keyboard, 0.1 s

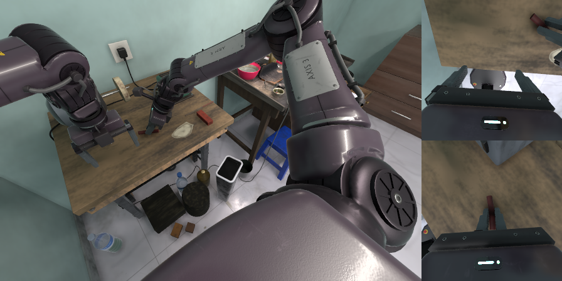R -241 477 448, -56 83 -6, -11 0 99, 13. L -278 398 285, 0 100 0, 78 0 62, 110. Camera 497, 0 77 64, 100 0 0

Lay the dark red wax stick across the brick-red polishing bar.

R> r7 x5
